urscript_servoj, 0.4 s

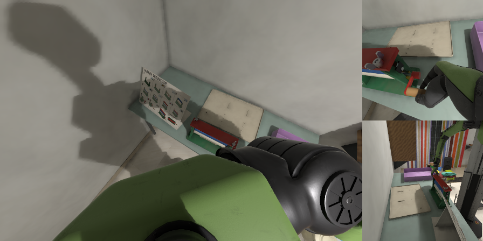R joints -63 48 89 12 119, 115 -384 114, 25 67 -70, 60 -67 -43, 7, tips 17 31 124, 16 61 125, 7 45 63, -10 43 56. Torso joints 896. Base. Camera 110 -18 870, 42 -13 -90, -29 -96 0
servoj([-1.0913, 0.8418, 1.5456, 0.2074, 2.0809])
rq_move(237)
set_thumb([0.017, 0.031, 0.124])
set_index([0.016, 0.061, 0.125])
set_middle([0.007, 0.045, 0.063])
set_ring([-0.010, 0.043, 0.056])
set_torso([0.896])
set_base([0.000, 0.000, 0.0000])

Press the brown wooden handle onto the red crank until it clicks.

servoj([-1.0928, 0.8424, 1.5386, 0.2093, 2.0824])
rq_move(255)
set_thumb([0.020, 0.055, 0.115])
set_index([0.021, 0.036, 0.115])
set_ring([-0.010, 0.044, 0.056])
set_base([0.000, 0.000, -0.0006])
